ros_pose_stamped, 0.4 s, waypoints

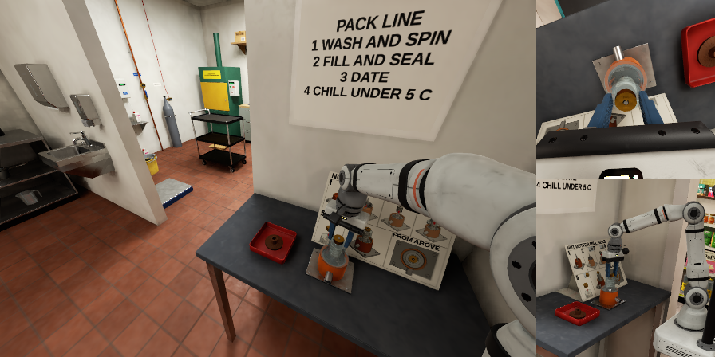R 453 175 158, 0 0 -100, 20 98 0, 40. Base. Camera 3 192 609, 76 40 -51, 47 -89 0
pose: {position: {x: 0.4530, y: 0.1753, z: 0.1577}, orientation: {x: 0.099, y: 0.995, z: 0.000, w: 0.000}}
gripper: {position: 0.0400}
base: {forward: 0.0000, left: 0.0000, turn_left: 0.000}

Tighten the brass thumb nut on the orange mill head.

pose: {position: {x: 0.4530, y: 0.1752, z: 0.1577}, orientation: {x: 0.084, y: 0.996, z: -0.001, w: 0.000}}
gripper: {position: 0.0000}
